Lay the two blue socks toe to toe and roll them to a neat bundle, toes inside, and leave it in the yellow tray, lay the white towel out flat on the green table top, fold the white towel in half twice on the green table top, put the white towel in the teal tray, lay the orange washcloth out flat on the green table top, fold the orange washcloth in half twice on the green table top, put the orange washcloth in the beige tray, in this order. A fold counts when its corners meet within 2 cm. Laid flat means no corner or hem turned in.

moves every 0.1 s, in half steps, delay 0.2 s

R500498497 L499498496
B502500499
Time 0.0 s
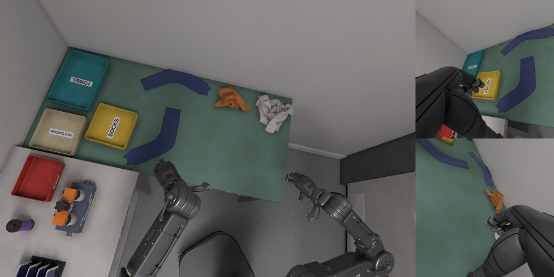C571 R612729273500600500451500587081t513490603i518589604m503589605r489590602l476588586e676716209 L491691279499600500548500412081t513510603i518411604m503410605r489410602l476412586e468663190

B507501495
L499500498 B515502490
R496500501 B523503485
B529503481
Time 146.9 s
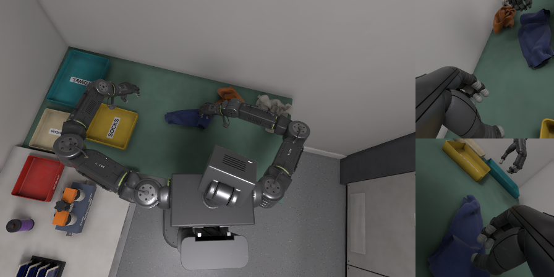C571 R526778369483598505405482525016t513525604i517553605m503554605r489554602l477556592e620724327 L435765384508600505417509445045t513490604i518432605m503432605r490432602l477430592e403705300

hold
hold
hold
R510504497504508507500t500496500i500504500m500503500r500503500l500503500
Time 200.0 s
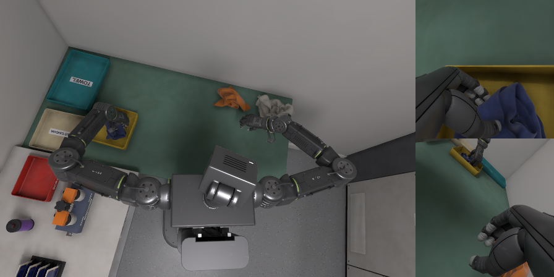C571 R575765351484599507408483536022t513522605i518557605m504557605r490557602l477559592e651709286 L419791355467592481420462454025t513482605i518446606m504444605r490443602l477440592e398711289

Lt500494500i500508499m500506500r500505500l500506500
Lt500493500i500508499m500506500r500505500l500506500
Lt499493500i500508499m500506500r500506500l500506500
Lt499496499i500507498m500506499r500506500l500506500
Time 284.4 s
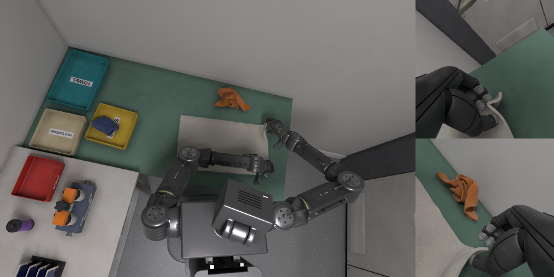C571 R609783360480595525464470588032t513518605i518562606m503563607r488562603l475564593e656709272 L603788299501600500400501490024t513478604i518441606m503443606r489443603l475439593e505744303

R499498514 L487470500m500500501
R499498514 L486460502m500502500
R499496511i500499500 L484458500m500502500
L487468500
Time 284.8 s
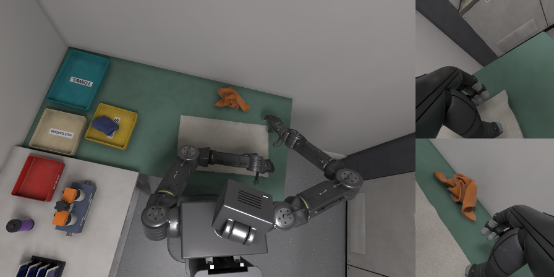C571 R609784362480595525464470588046t513510605i517569605m503568605r489568602l477570592e655709275 L602785299501600500400501490036t513485605i518436605m503436606r490437602l477435592e504743304

R500496503
hold
L499496498
hold
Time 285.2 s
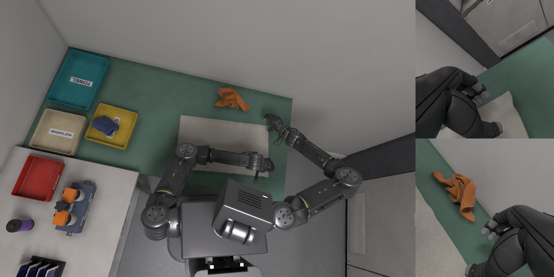C571 R609783364480595525464470588045t513510605i517568605m503568605r489569602l477570591e655708276 L601780300501600500400501490035t513485605i518437605m503437605r490436602l477435592e502741306

hold
hold
hold
L497498497
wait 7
R494502500493496492500t500503500i500499500m500499500r500497500l500498500 L500502497t500502500i500498500m500497500r500497500l500498500
R494504502487492482500t501511499i500494500m500497500 L502508499500504500500
R495502504485488476500t500503500i500498500m500499500e469438559 L502510499t500502500m500498500r500498500l500498500
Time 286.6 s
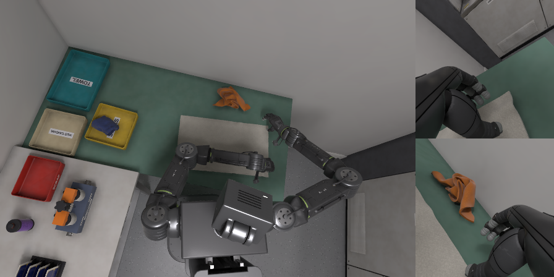C571 R609783364481595525464470588045t513510605i517568605m503568605r489569602l477570591e655708276 L601780300501600500400501490035t513485605i518437605m503437605r490436602l477435592e502741306

R500500506483490475500t500512498i500493499m500496499e471450549 L502508499502506499500
R498502504483488475500t499496500i500501500m500499500 L502508496502506499500
R496504501481488474500 L503508495500506500500
R493506498481482474500 L502510496500506500500
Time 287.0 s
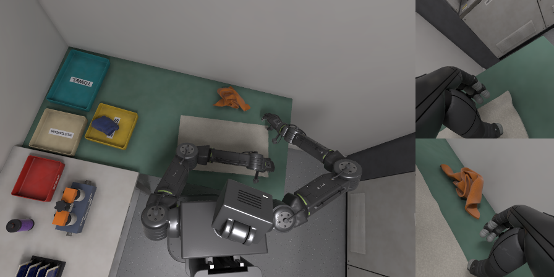C571 R609784364489598517457480588035t513517604i517564605m503566605r489566602l477568591e651701283 L601781300501600500400501492039t513487605i518435605m503434605r490434602l477432592e503742306

R493506498483472480500e485504523 L503512497500506500500
R492508497490460488500 L503512497500508500500
R493508498493452495500 L503512497500508500500
R496506495496448501500 L503512497500508500500
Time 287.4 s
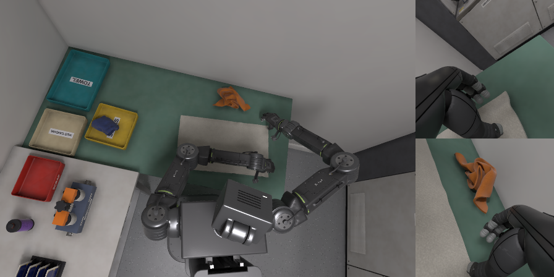C571 R610786365502600507448495585039t512513604i517565605m503565605r489566602l477568591e648698289 L602783300501600500400501496040t513487605i518435605m503434605r490434602l477432592e503742305

R496506495497448503500 L505512496500508500500
R496506495497446503500 L503512497502508499500
R496508498498446501500 L503512497
R496510498498446501500 L505512496500506500500
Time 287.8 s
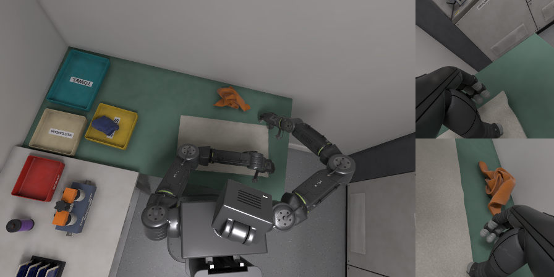C571 R609787364502600503427500569039t512513604i517565605m503565605r489566602l477568591e649706288 L603785299501600500400501500040t513487605i518435605m503434605r490434602l477432592e504743305

R497512497498448501500 L505512496500508500500
R499512496498448501500 L505512496500508500500
R499512496497448500500 L503512497500508500500
R498512494497452500500 L503512497500506500500
